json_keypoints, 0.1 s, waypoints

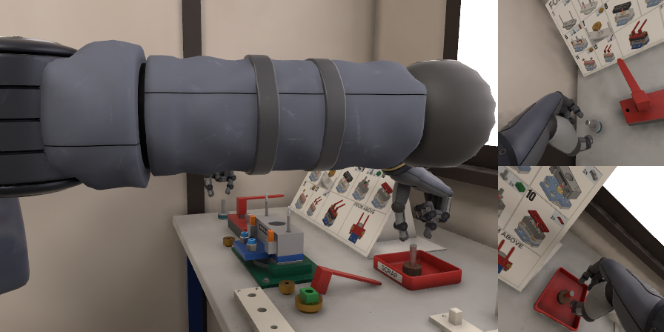R 681 -344 82, 1 0 -100, 82 -58 1, 20, tips 15 22 124, 15 72 126, 6 43 74, -10 40 66, -21 40 59. L 761 189 79, -1 0 -100, -97 26 1, 23, tips 15 -20 124, 15 -72 126, 6 -43 74, -10 -41 66, -21 -39 60. Base. Camera -73 -542 308, 79 60 -15, 60 -80 0
{"right": {"points": [679.7, -344.3, 202.4, 664.2, -332.3, 82.3, 697.2, -355.7, 82.6], "thumb": [15.1, 21.9, 124.2], "index": [15.0, 71.8, 125.8], "middle": [6.3, 43.0, 73.6], "ring": [-10.1, 40.1, 66.0], "little": [-21.1, 39.6, 59.3]}, "left": {"points": [761.7, 189.3, 199.1, 740.2, 194.9, 79.2, 781.7, 183.8, 79.0], "thumb": [15.3, -19.7, 124.5], "index": [15.3, -72.0, 125.6], "middle": [6.2, -43.4, 73.8], "ring": [-9.9, -40.7, 66.4], "little": [-21.4, -38.9, 60.0]}, "base": [0.0, 0.0, 0.000]}

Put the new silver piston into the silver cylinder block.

{"right": {"points": [680.2, -344.3, 202.9, 663.5, -331.9, 82.9, 697.1, -355.6, 82.8], "thumb": [15.2, 22.0, 124.2], "index": [14.9, 71.5, 125.7], "middle": [6.3, 43.2, 73.8], "ring": [-10.2, 40.3, 65.5], "little": [-20.8, 39.6, 59.2]}, "left": {"points": [771.3, 183.8, 194.9, 753.2, 189.3, 74.9, 789.3, 179.5, 74.9], "thumb": [15.3, -21.7, 124.5], "index": [15.2, -71.2, 125.6], "middle": [6.1, -43.8, 74.3], "ring": [-9.9, -40.8, 66.3], "little": [-20.6, -39.1, 59.5]}}
